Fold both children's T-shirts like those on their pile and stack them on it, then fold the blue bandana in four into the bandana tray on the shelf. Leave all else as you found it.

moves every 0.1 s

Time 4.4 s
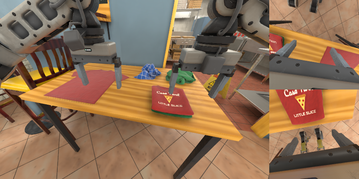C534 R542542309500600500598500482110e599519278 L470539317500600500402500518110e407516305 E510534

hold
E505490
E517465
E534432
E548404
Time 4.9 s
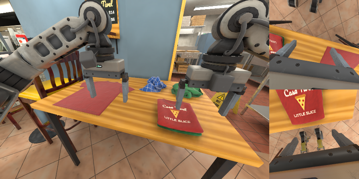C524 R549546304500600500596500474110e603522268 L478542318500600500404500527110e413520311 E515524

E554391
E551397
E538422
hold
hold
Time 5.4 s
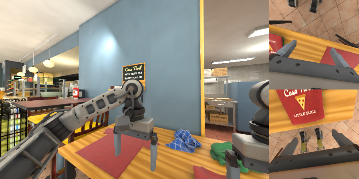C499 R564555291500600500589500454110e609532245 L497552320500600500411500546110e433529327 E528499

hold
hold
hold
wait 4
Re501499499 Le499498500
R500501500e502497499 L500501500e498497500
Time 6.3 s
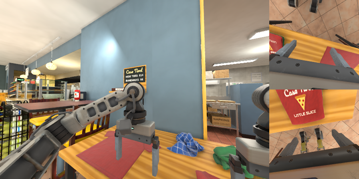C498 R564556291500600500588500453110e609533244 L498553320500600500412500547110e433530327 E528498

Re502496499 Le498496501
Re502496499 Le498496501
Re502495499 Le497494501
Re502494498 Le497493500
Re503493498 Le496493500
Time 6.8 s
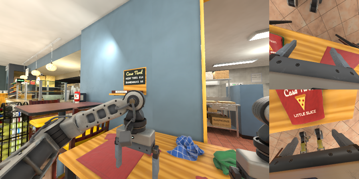C498 R564563291500600500588500453110e610536244 L498559320500600500412500547110e432533327 E528498

Re503493498 Le496492501
Re503491498 Le496490501
Re503491497 L500501500e496490500
R500501500e502491497 Le496491500
Re502492498 Le497492500
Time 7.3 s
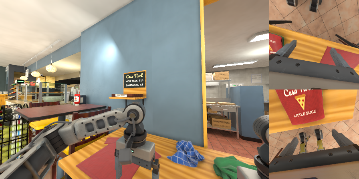C498 R564572291500600500588500453110e612541242 L498569320500600500412500547110e430538328 E528498

Re502492498 Le497491500
Re502492498 Le497491500
Re502492498 Le497491500
Re502491498 Le497490500
Re502490498 Le497489500
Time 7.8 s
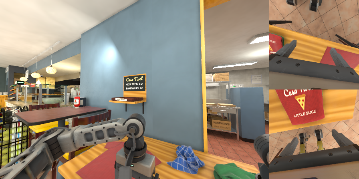C498 R564582291500600500588500453110e612547241 L498579320500600500412500547110e428543328 E528498

Re502489497 Le497488500
Re501488497 Le497487499
Re501488497 Le497487499
Re501488497 Le497487499
Re501488497 Le498487499
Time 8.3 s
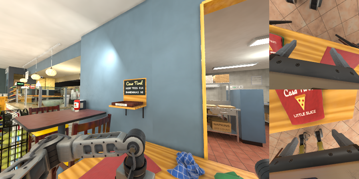C498 R564595291500600500588500453110e613553240 L498592320500600500412500547110e427549327 E528498

Re500489498 Le498488499
Re500489498 Le498488499
R500499500e500489498 Le498488499
Re500490498 L500499500e499489499
Re500491498 Le499491499
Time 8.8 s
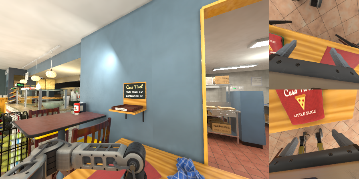C498 R564605291500600500588500453110e613558239 L498602320500600500412500547110e426553327 E528498

Re500493499 Le499493499
Re500494499 Le499494499
hold
R500499500e500496499 Le500495500
Re500497499 L500499500
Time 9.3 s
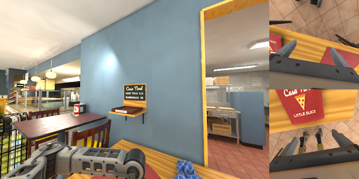C498 R564610291500600500588500453110e613560238 L498607320500600500412500547110e426555327 E528498

hold
hold
hold
hold
E500501
E501512
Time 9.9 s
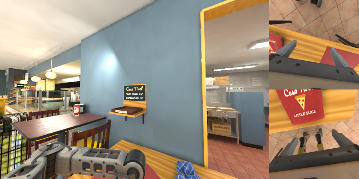C498 R564611291500600500588500453110e613560238 L498607320500600500412500547110e426554327 E528498

E502537
L500500500 E502570
E503603
E504629
E505643
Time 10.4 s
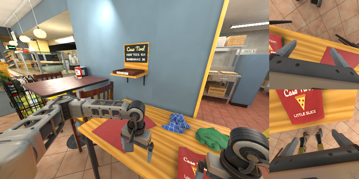C525 R565600290500600500588500452110e613550236 L499597320500600500413500549110e428544328 E529525

E505644
E504633
E503609
E502576
hold
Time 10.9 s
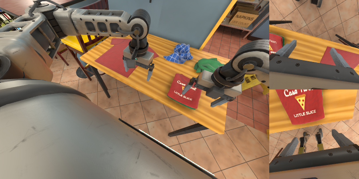C560 R566589295500600500586500450110e613538241 L501585327500600500414500550110e430532337 E530560

hold
hold
hold
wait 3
E493498
E471490
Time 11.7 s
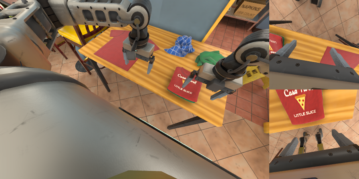C562 R566588296500600500587500450110e613537242 L501585328500600500413500550110e429532337 E530562

E439480
E412470
E401467
E411470
E441480
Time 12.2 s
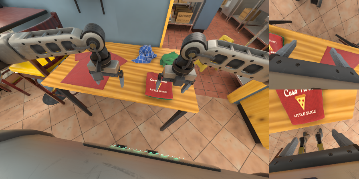C554 R536590316500600500599500489110e601540285 L464587319500600500401500511110e395534299 E506554

hold
hold
hold
hold
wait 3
B500500504
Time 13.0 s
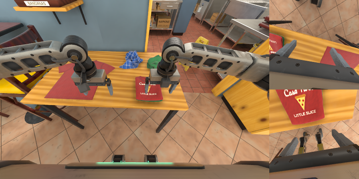C552 R527591319500600500600500499110e595540295 L455588315500600500400500501110e388535287 E500552

B500500512
B500500521
L499500500 B500500530
R499500500 B500500539
B500500547
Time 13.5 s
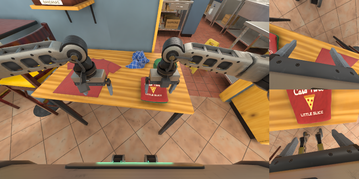C552 R527591319500600500600500499110e595540295 L455588315500600500400500501110e388535287 E500552

B500500554
B500500560
B500500566
L499500499 B500500572
R499500500 B500500576
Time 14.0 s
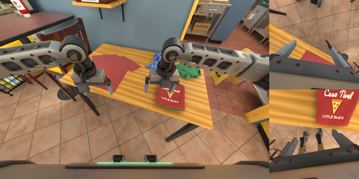C552 R527591319500600500600500499110e595540295 L455588315500600500400500501110e388535287 E500552

B500500579
B500500580
B500500581
B500500582
B500500581
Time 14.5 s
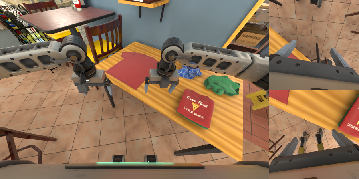C552 R527591319500600500600500499110e595540296 L455588315500600500400500501110e388535287 E500552

B500500578
B500500575
B500500571
B500500566
B500500560
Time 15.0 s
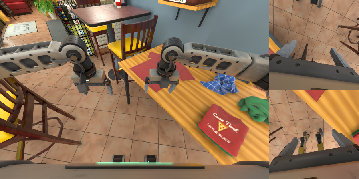C552 R527591319500600500600500499110e595540296 L455588315500600500400500501110e388535287 E500552

B500500554
B500500546
R501500500 L501500501 B500500538
B500500529
B500500520
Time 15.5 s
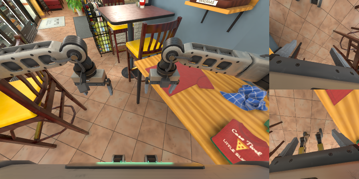C552 R527591319500600500600500499110e595540296 L455588315500600500400500501110e388535287 E500552

B500500511
R501500500 L501500500 B502500504
B508500500
B517500500
B528500500
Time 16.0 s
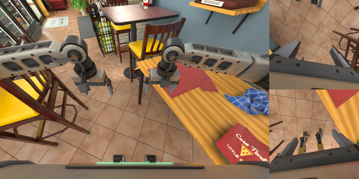C552 R527591320500600500600500499110e595540296 L455588315500600500400500501110e388535288 E500552

B537500501
B546500501
B553500501
B558500501
B563500501
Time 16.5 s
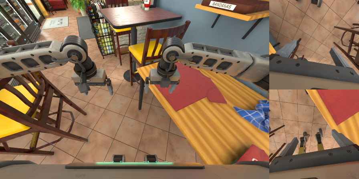C552 R527591319500600500600500499110e595540295 L455588315500600500400500501110e388535287 E500552

B566500501
B568500501
B569500501
B568500501
B566500501
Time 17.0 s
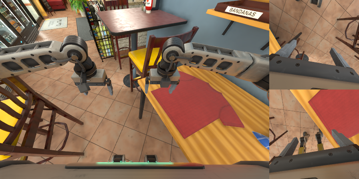C552 R527591319500600500600500499110e595540295 L455588315500600500400500501110e388535287 E500552

B562500500
B556500500
B549500501
B542500501
B534500501
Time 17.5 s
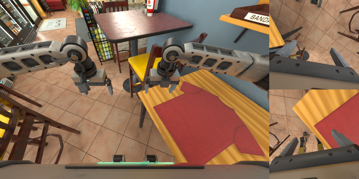C552 R527591319500600500600500499110e595540295 L455588315500600500400500501110e388535287 E500552

B525500500
B515500500
hold
B500500495
B499500487
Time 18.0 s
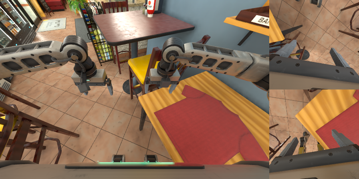C552 R527591319500600500600500499110e595540295 L455588315500600500400500501110e388535287 E500552

B500500478
B501500469
R501500500 B501500461
B501500453
L501500500 B500500446
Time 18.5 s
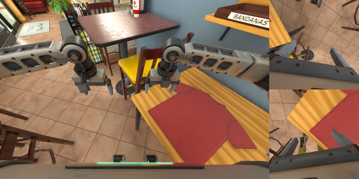C552 R528591319500600500600500499110e595540295 L455588315500600500400500501110e388535287 E500552

B500500439
B500500434
B500500429
B500500425
R501500499 B500500422
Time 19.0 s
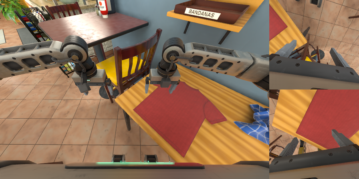C552 R528591319500600500600500499110e595540295 L455588315500600500400500501110e389535288 E500552

B500500420
B500500418
B500500418
B500500418
B500500420
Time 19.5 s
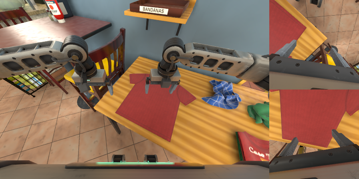C552 R528591319500600500600500499110e596540295 L455588315500600500400500501110e388535288 E500552

B500500423
B500500427
B500500431
B500500436
B500500442
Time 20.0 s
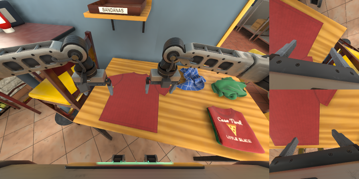C552 R528591319500600500600500499110e596540295 L455588315500600500400500501110e388535288 E500552

R499500500 B500500449
B500500456
B500500464
B500500473
L499500500 B500500481
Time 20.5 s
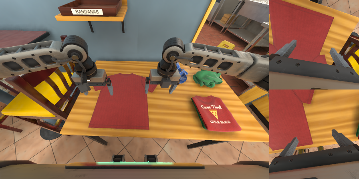C552 R528591319500600500600500499110e595540295 L455588315500600500400500501110e388535288 E500552

R499500501 B500500490
hold
hold
hold
hold
